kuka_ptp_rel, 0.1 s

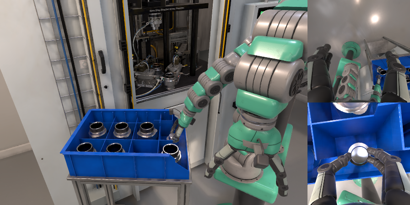R joints -56 6 -16 27 24 11 117, 360 278 28, 39 19 -90, 45 -89 0, 33, tips 0 -25 145, 12 27 147, -12 25 145. L joints 56 -2 21 15 -48 39 122, -22 627 292, 0 0 -100, 95 32 0, 126, tips 0 75 145, 12 -74 147, -12 -74 147. Camera -64 1004 667, 52 -71 -47, -82 -58 -4

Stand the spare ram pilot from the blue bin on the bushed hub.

R: PTP_REL {A1 0.54, A2 -0.49, A3 -0.16, A4 -0.40, A5 -0.09, A6 0.94, A7 -0.13}
R: GRIP(18.4)
